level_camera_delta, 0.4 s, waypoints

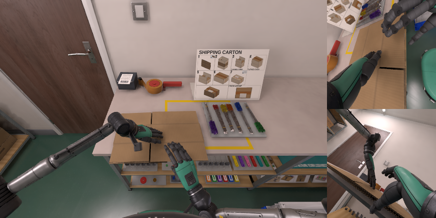R 28 553 241, -44 44 79, -21 -90 38, 96, tips 15 -12 123, 21 106 124, 4 107 125, -12 107 122, -28 104 102. L -95 577 305, -17 98 -13, -78 -22 -59, 31, tips 55 -104 74, 27 -144 96, 4 -157 98, -17 -145 98, -39 -121 88. Base. Head 0 45. Camera 1418, 0 73 69, 100 0 0

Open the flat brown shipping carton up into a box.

R494501527500503499500t500500500i500500500m500500501r500500500l500501500 L498504497497501502484t500500500i500500501m504514514r500501501l499498497 B500500500
